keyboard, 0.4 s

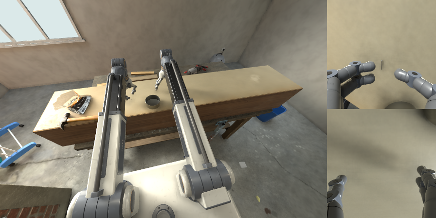R 15 563 666, 0 100 0, -98 0 -21, 126, tips 0 -75 146, 12 74 147, -12 74 147. L -241 561 553, 0 100 0, 58 0 82, 31, tips 0 30 130, 12 -18 131, -12 -18 131. Camera 844, 0 79 62, 100 0 0

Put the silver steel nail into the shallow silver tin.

L> d4 f2 s2 q2 x12 thumb 0 -8 0 index 0 2 0 middle 0 2 0
